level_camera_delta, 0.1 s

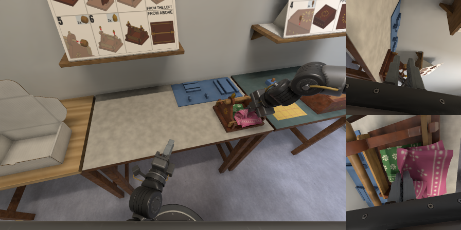R 371 509 462, -10 90 43, 21 44 -87, 3. L -8 493 262, 34 9 94, 3 -100 8, 15. Base. Head 0 50. Camera 599, 0 77 64, 100 0 0

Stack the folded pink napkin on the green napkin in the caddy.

R497507505507500502497 L500500500 B500500500
